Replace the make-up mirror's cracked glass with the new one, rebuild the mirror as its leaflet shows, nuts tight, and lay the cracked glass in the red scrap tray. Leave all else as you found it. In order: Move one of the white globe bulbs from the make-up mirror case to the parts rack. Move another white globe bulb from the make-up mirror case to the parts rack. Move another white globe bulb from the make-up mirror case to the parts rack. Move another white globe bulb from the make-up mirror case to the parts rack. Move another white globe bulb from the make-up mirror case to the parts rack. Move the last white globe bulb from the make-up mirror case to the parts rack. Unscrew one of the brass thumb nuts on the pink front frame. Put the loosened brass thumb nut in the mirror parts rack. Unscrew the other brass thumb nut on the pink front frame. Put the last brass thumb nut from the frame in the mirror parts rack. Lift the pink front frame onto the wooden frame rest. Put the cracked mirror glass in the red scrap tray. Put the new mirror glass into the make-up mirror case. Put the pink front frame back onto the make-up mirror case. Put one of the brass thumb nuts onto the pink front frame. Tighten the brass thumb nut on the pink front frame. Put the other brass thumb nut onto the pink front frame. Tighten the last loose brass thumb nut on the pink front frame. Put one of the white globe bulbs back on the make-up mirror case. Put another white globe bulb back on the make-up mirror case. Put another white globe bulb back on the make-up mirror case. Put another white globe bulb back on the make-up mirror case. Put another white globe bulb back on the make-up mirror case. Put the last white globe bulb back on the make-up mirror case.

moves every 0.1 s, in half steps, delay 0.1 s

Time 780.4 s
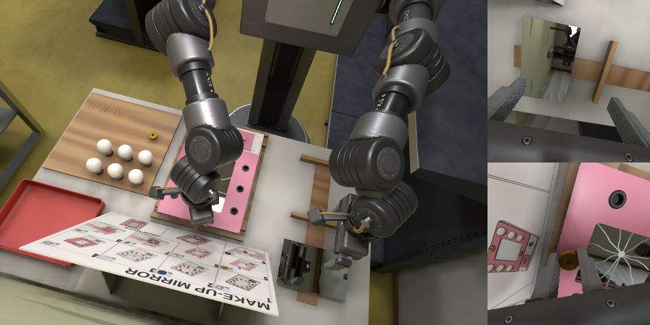C561 R490678311500600500476500597024e480588372 L565658292500600500527500596110e585589355

R485448517500532500500
R477456527500536500500
R470468539500536500500
R463482547500538500500
R460494550502538500500
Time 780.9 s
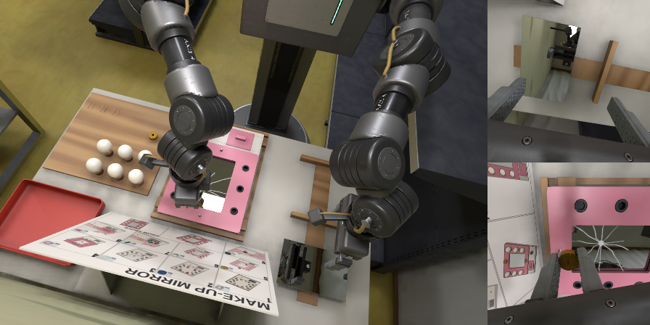C561 R483668319499600499508501600024e466580378 L565658292499600500527500596110e585589355

R460500550502538500500
R462500549500536500500
R462498549500536500500
R461498547500538498500 L498500502500498500500
R461500547502538500500 L485506514500486500500e500494502
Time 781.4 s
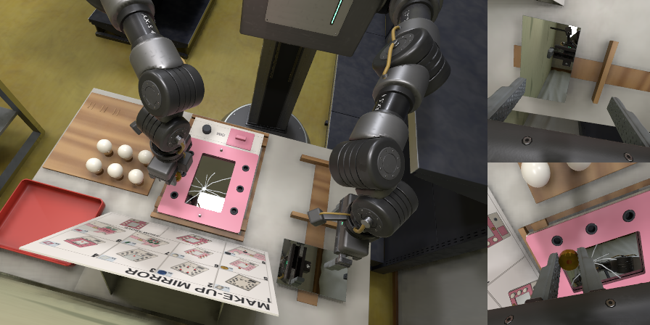C561 R472668333500600499543501590024e447579386 L565658292499600500526500596110e585589355

R462500549502538500500 L469512525500472500496e500490502
R462500549500536500500 L464510530500466500500e502488502
R462502549500536500500 L463508535500466500494
R462502549502538500500 L460510533500466500500e502490502
R461500547500538500500 L460512531500466500500
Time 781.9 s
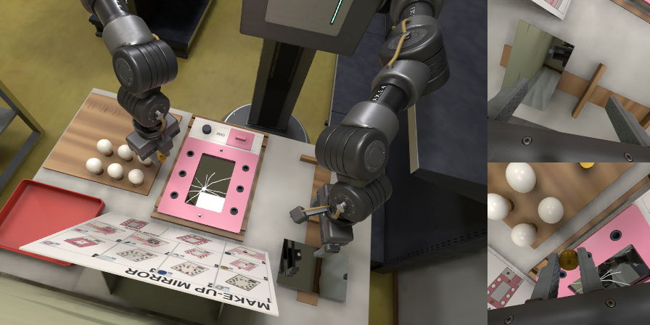C561 R461668346500600500572500570024e433580397 L555661300500600500497500600104e586587355

R461500547500536500500e458498542 L462510533500466500500e500492502
R461498547500536500500 L463510535500466500496
R461498547502538500500 L462512533500466500500e497494503
R461498547502538500500 L462514533500466500500
R461498547500536500500e467492548 L462512531500464500500e489498506
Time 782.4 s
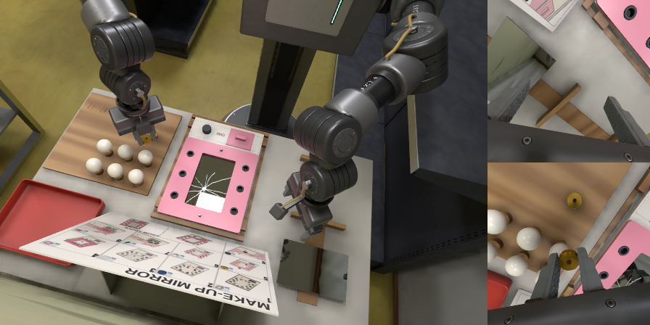C561 R450668359500600500591500540024e421580409 L544664309501600499465501594100e585586356

R460500550500536500500 L462512531500466502495
R462502549500538500500e468498550 L462510533500466502500e483498508
R465504546500538500500 L464510530500466500500
R467516544500536500500 L464512530500466500500
R470532541502536500500 L464514530500466500496e477506509
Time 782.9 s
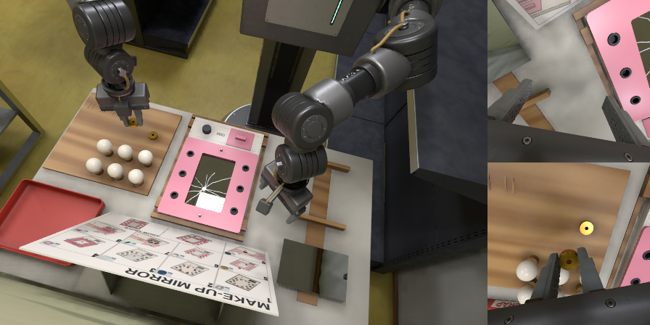C561 R440670372500600500600500507024e412581422 L534668317500600499437501577095e580587358

R478544529502536500500 L463514528500466500500
R485550517500536500500 L461512529500466500500
R493550508500530502500 L462512531500466502500e472504514
R497546503500520502500 L460510531500466502496
R500538500500510500500 L464512530500466500500
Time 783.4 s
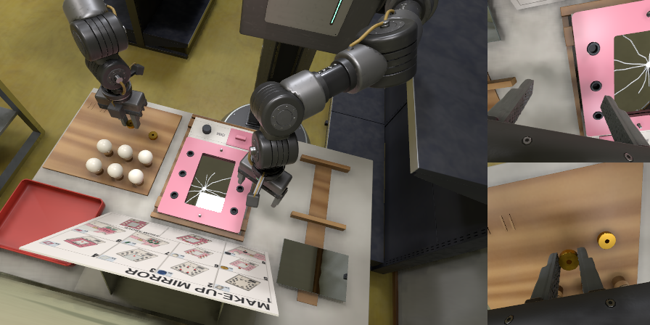C561 R436683376500600501597500478024e409589424 L523671325500600500415500553087e573588361

R500532500 L464512530500466500500
R500526500 L462512531500466500500e469508519
R500520502 L464512530500468500500
R500510502 L479506517500480500500
L493502506500492500503
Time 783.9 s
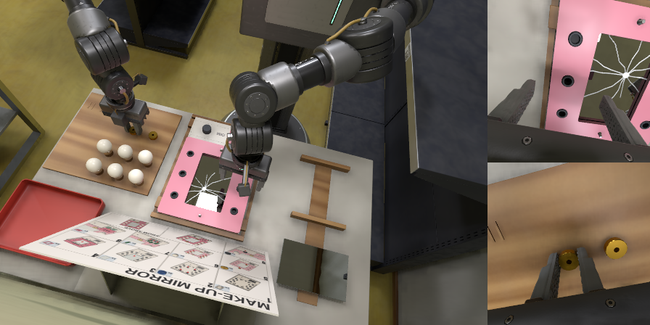C561 R436689376500600501597500476024e409593423 L514674332501600500404501527087e565592365

L500500500500500500500
hold
L500498500500500500495
R500500500
hold
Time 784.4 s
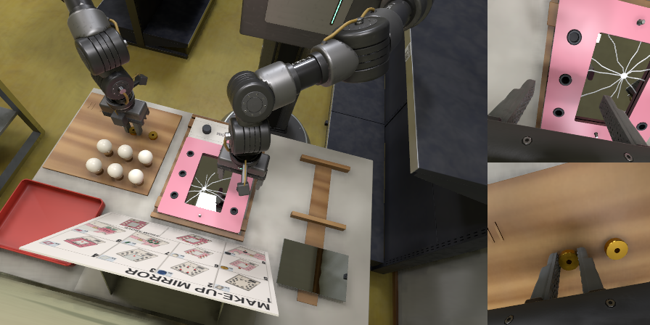C561 R436689376500600501597500476024e409593423 L514674332501600500404501526085e565592366

L502500500
hold
hold
R500500500498500500520
hold
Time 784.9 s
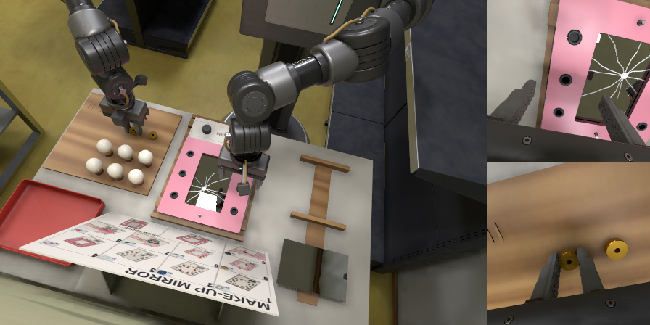C561 R436689376500600500597500476024e409593423 L514674332501600500404501527085e565592366

R500498500500500500500
hold
hold
hold
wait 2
L502516500500500500503
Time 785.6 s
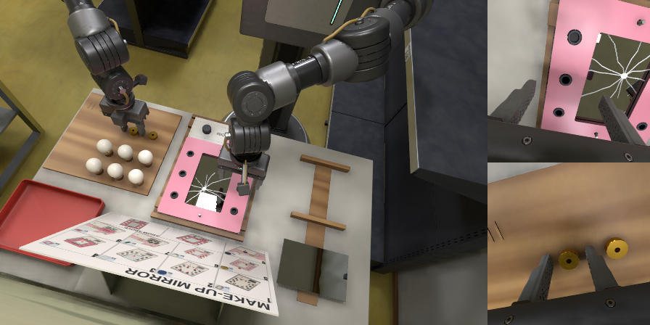C561 R436689376500600500597500476044e409593424 L514674332501600500404501527085e565592366

L504532499500498500495
L505540497500496500500
L505536497
L503526497
L502516500
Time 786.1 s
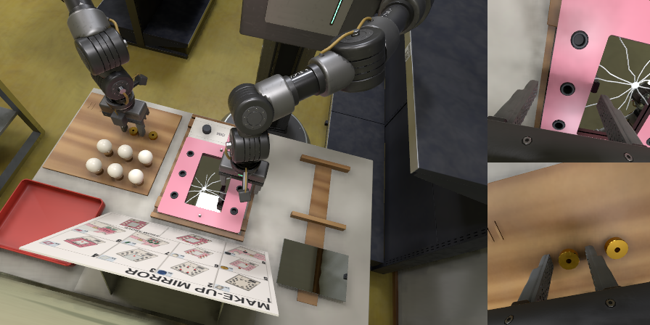C561 R436689376500600500597500476044e409593424 L515683332501600500403501525080e565598365

L500510500
L500510500
L500510502
L502510502
L502506502
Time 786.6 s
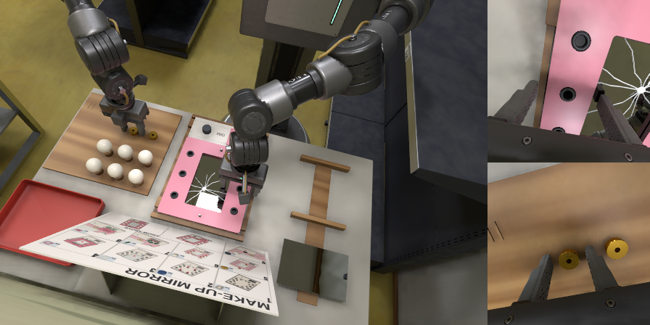C561 R436689376500600500597500476044e409593424 L515686332501600500403501525080e565599364

hold
hold
hold
L498500498500498500486
L498500498500498500482
hold
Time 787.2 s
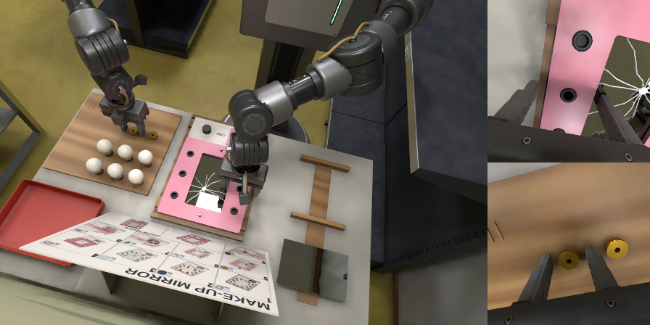C561 R436689376500600500597500476044e409593424 L515686332501600500403501524077e565600365

L500500500
hold
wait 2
L500500500500500500460
L500500500500500500460
L500500500500500502460
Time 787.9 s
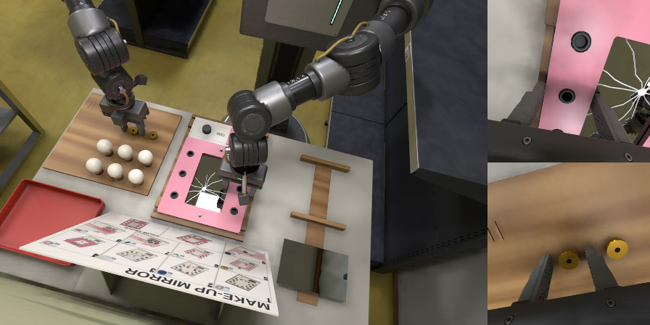C561 R436689376500600500597500476044e409593424 L515686332501600500403501524059e565600365

L502500500500500502490
L502500500500500500490
L500500500500500500490
hold
hold
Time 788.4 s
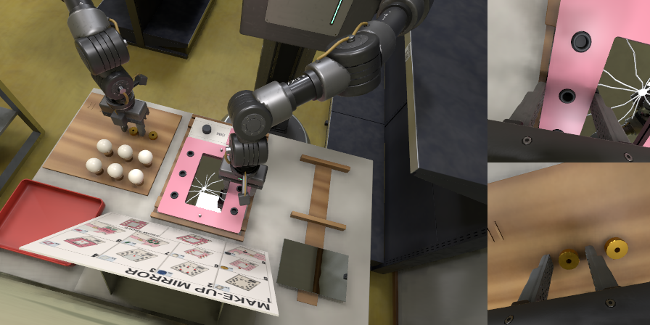C561 R436689376500600500597500476044e409593424 L515686332501600500403501524059e565600365

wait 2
L500496500
L500494500
L500492498
R502500502 L500490498
L502484500
L502480500
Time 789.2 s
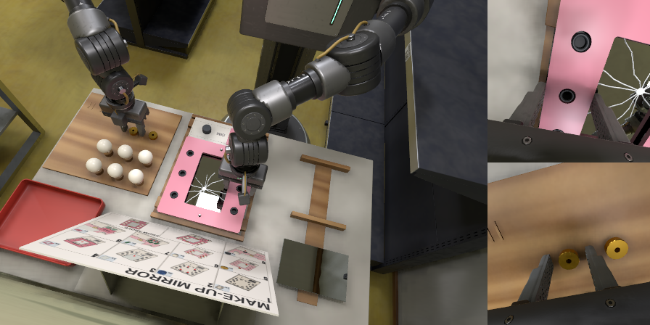C561 R436689376500600500597500476044e409593423 L515685331501600500403501524059e565599365

L500478500
L498478500
hold
L500494498
L500498500500500502500
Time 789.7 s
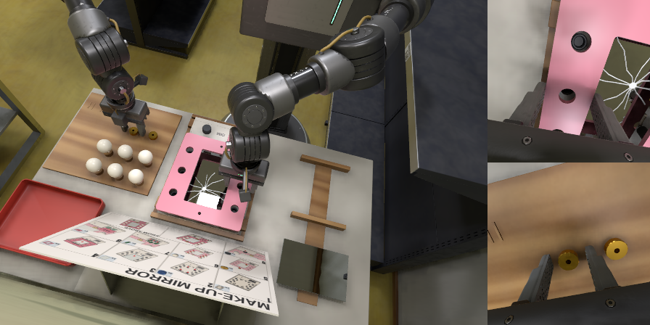C561 R436689376500600500597500476044e409593423 L515680331501600500403501524059e565596365

hold
hold
L516486501
L533474501
L553476499e568464463
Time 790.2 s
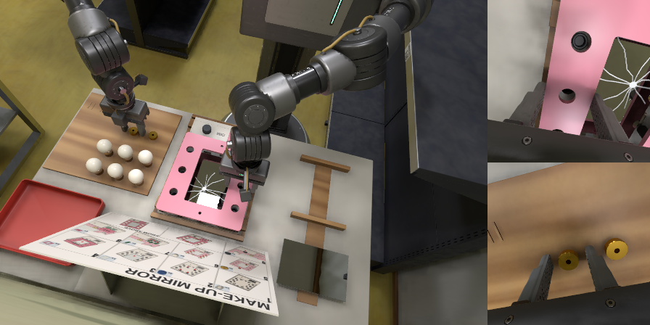C561 R436689376500600500597500476044e409593423 L517679331501600500403501524059e570593362

R502498500 L569488499
L579496497
L577498498
L579498497
L580498499e578474481
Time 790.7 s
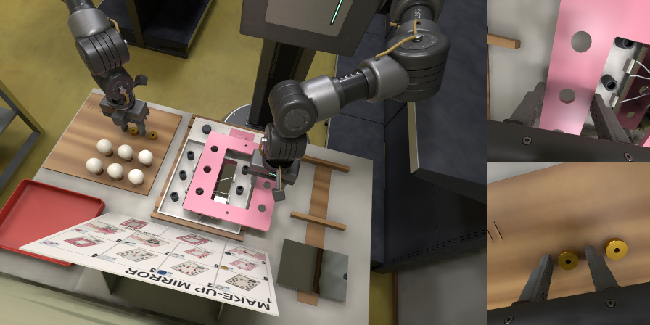C561 R436689376500600500597500476044e409593423 L536677331500600500403500524059e593588352

L582498499
L582498499
L581500497
L581500497
L582498499
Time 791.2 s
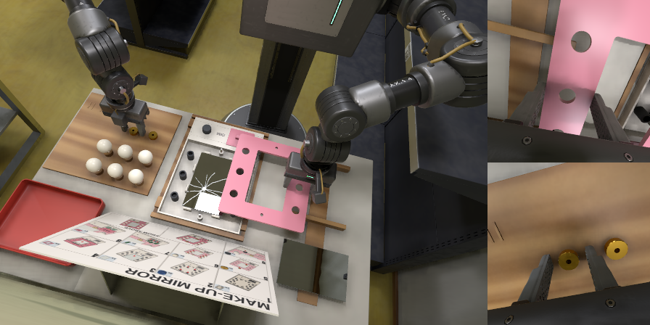C561 R436689376500600500597500476044e409593424 L558677330500600500403500524059e615584349

L580498499e571488499
L578498500
L580496499
L579498497
L575500498
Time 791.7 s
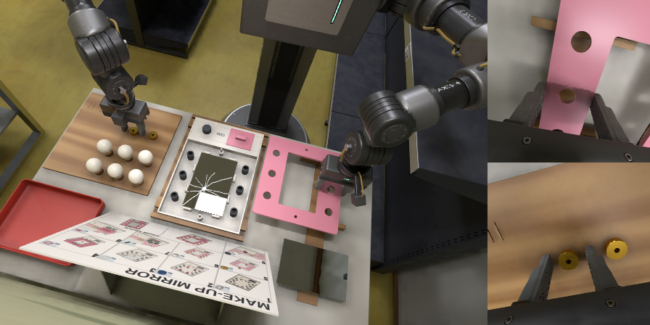C561 R436689376500600500597500476044e409593423 L580676330500600500403500524059e635582350

L564506501
L549512500
L535522501
L520528500
L510528500
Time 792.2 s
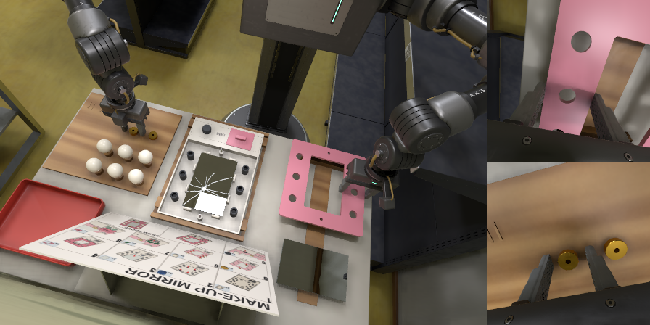C561 R436689376500600500597500476044e409593423 L594680329500600500403500524059e645585351

L502522500
L498518500
L498514500
L498506500
hold
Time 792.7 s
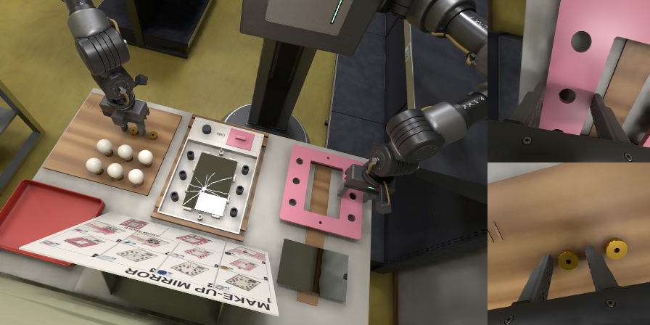C561 R436689376500600500597500476044e409593423 L594686329501600500403501524059e645589350

hold
hold
hold
L500500500500500500519
hold
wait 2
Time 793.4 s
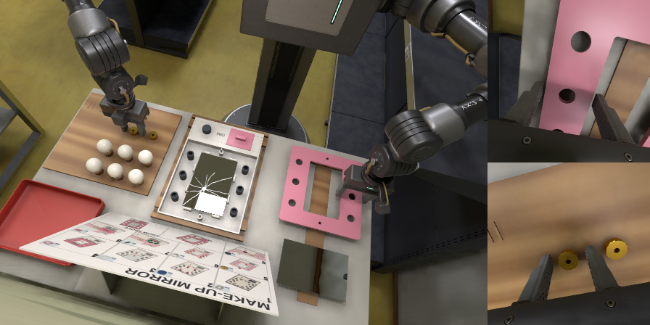C561 R436689376500600500597500476044e409593423 L594686329501600500403501524078e645589350

hold
hold
R500478500
R502454500500500500506
R507436494
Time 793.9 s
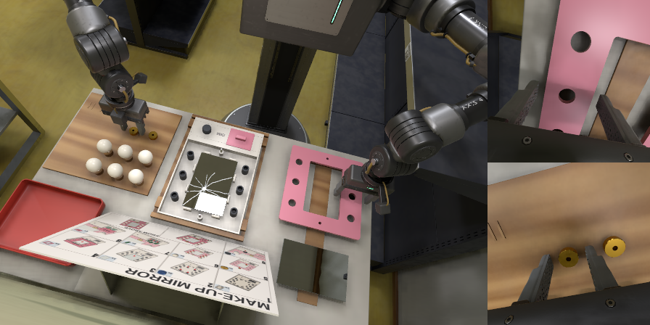C561 R436684376500600500597500476044e409590424 L594686329500600500403500524078e645589350

R516432488500500500515
R537442472e525458472
R557458459502500500508
R571476452
R578490446500500500508
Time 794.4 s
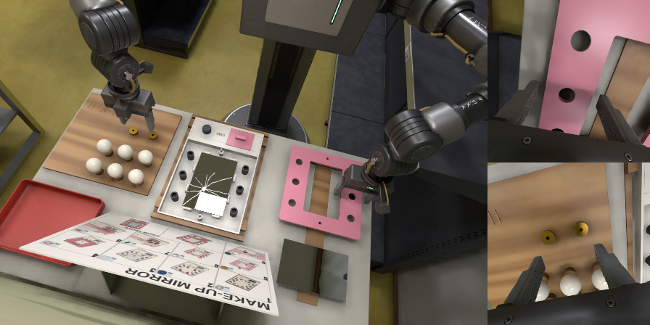C561 R448671368500600500597500476067e416582415 L594686329500600500403500524078e645589350

R581496448
R579496450500500500509
R579496448
R578498446500500500508e566492439
R575500449
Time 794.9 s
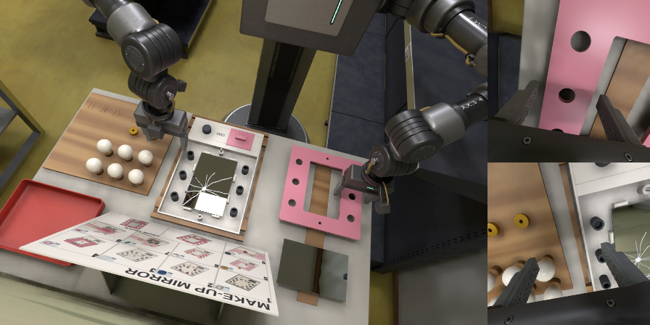C561 R470670353500600501597500476092e433580397 L594686329500600500403500524078e645589350

R575502449500500500508
R575502449
R575504449498500500507
R568510455
R557520463500500498503
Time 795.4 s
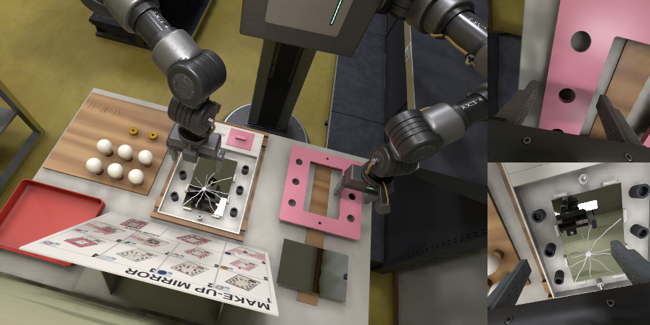C561 R490672340500600500597500476107e452582383 L594686329500600500403500524078e645589350

R538530475500500498500
R519536486
R507536494
R502530500
R500518500
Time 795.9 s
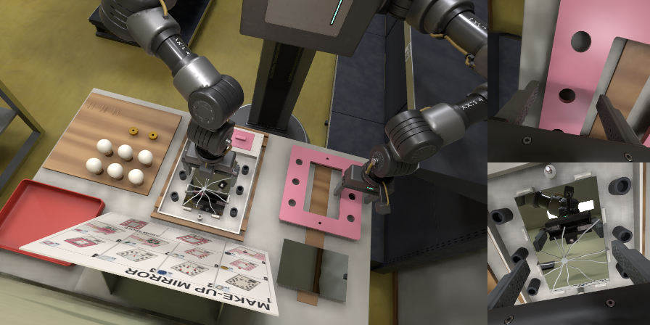C561 R495680336500600500597500476110e458588379 L594686329500600500403500524078e645589350

hold
hold
hold
R500504502
R500510502
R502514502
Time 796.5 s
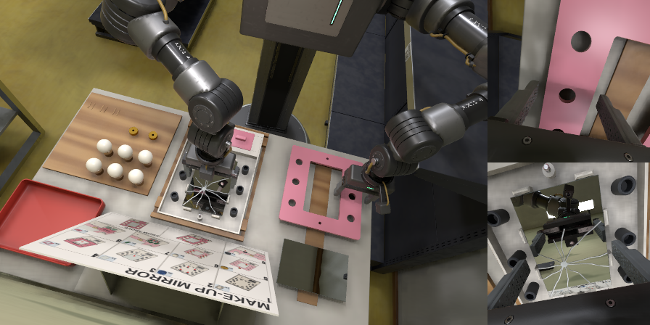C561 R495682336500600500597500476110e458589378 L594686329500600500403500524078e645589350

R502514502
R500514502
R500514502e503502497
hold
hold
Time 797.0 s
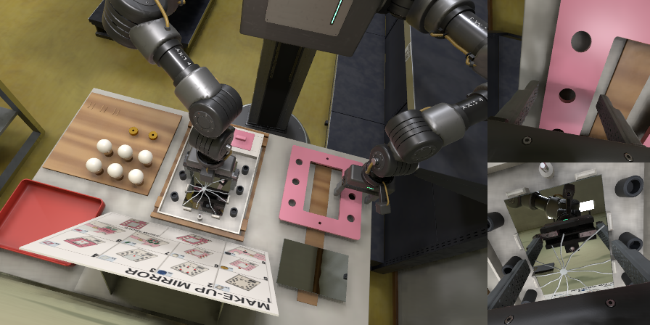C561 R496686336500600500597500476110e458591378 L594686329500600500403500524078e645589350

hold
hold
R500502500
R500504500
R498504500
R498504500
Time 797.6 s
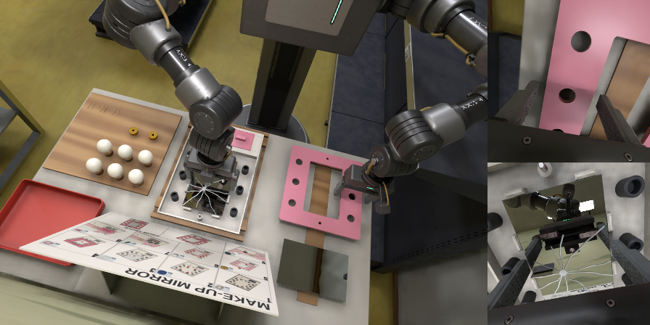C561 R496686336500600500597500476110e458591378 L594686329500600500403500524078e645589350

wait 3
R500502500
R500504500
R500506500
R500508500
hold
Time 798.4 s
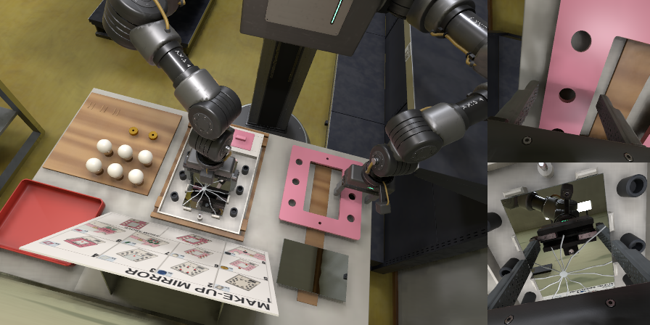C561 R496687336501600500597499476110e458592378 L594686329500600500403500524078e645589350

hold
R498504500
R500502500
R500500500
hold
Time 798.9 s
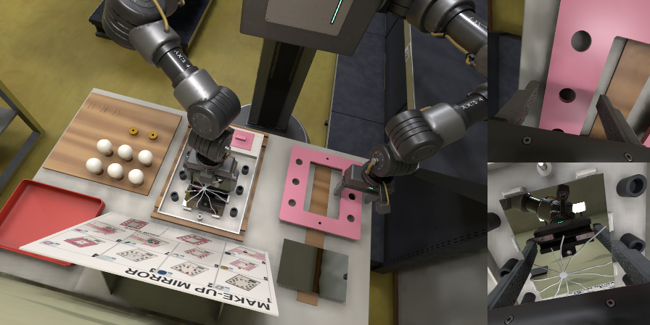C561 R496687336501600500597499476110e458592378 L594686329500600500403500524078e645589350

hold
R500500498
R500498498
R500498500
hold
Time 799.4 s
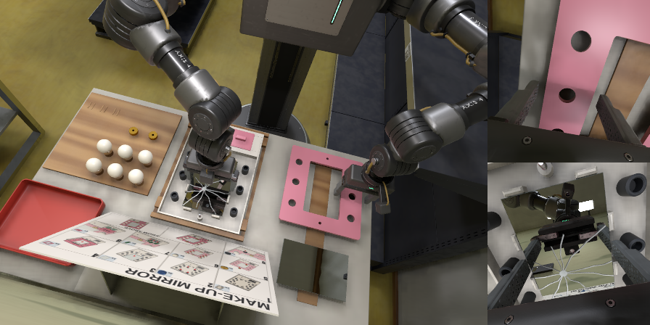C561 R496687336501600500597499476110e458592378 L594686329500600500403500524078e645589350

R500498500
hold
hold
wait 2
R500502502
R500506502
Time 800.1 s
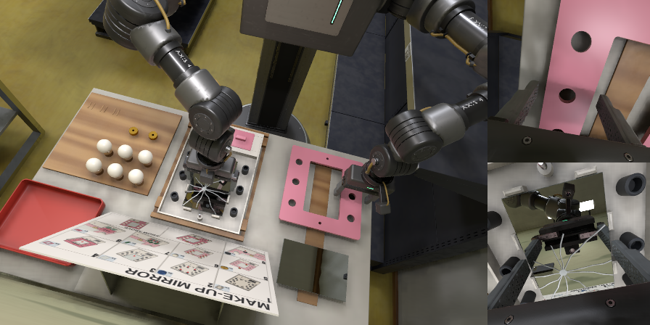C561 R496687336500600500597500476110e458592378 L594686329500600500403500524078e645589350

R500506500
R500508500
R500510500
hold
hold
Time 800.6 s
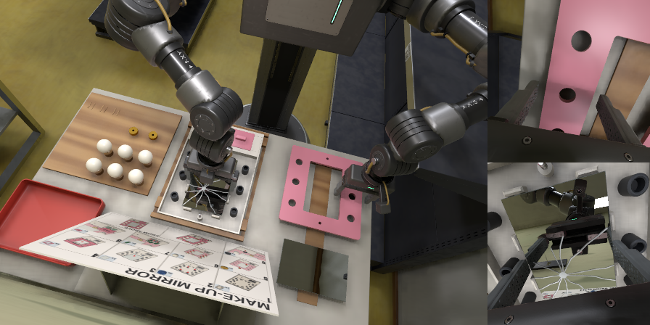C561 R495687336499600500597501476110e459592377 L594686329500600500403500524078e645589350

hold
R500506500
R500504500
R498504500
hold
R496504501
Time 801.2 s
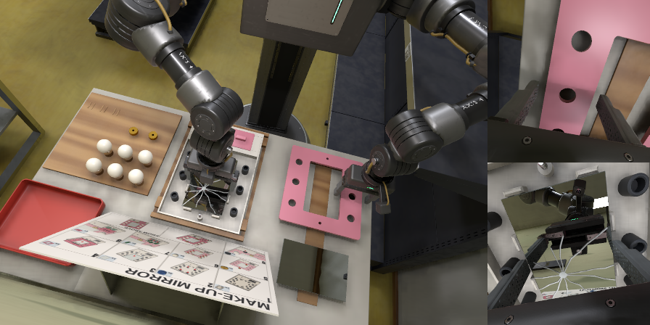C561 R495687336499600500597501476110e459592377 L594686329500600500403500524078e645589350

hold
hold
R496506501500500502500
R496508501501500504500
R496508501501500504500
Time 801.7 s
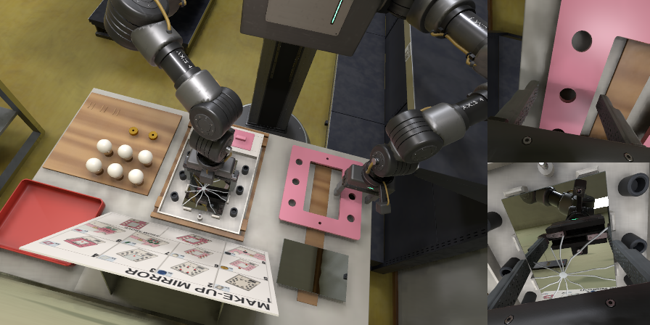C561 R495687336498600501597502476110e460592377 L594686329500600500403500524078e645589350

R496508501501500504500
R494508501501500504500
R494508501501500504500
R494504499501500504500
R494504499501500506500
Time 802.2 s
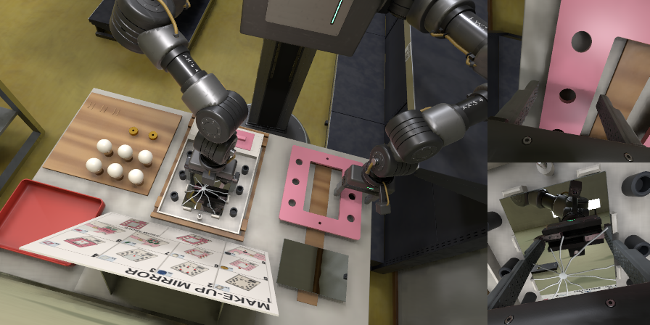C561 R495688336495600501597505476110e462592376 L594686329500600500403500524078e645589350

hold
hold
R496502501500500500500
R498502500499500496500
R498500500499500494500
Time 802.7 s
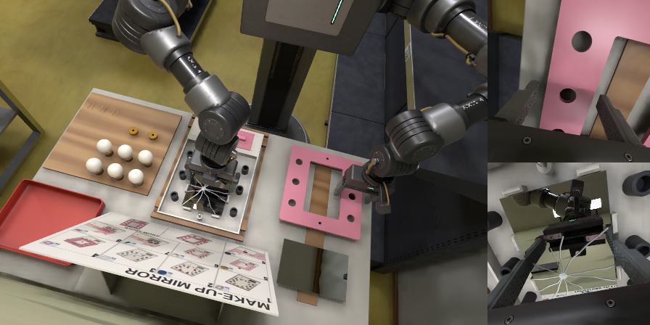C561 R495689336495600502597506476110e462592376 L594686329500600500403500524078e645589350

R500500500499500494500
R500498500499500494500
R502498500497500495500
hold
hold
